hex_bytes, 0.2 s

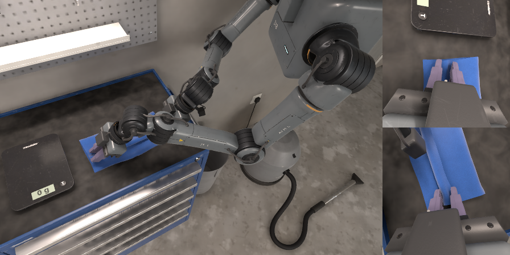R -40 726 525, -58 81 -12, -40 -15 90, 20. L -232 726 402, -64 76 -12, -34 -14 93, 20. Camera 1718, 8 80 59, 100 -10 0

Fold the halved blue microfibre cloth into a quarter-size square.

8037917DE80B81081DAE180D78B7DB8128047EAADB
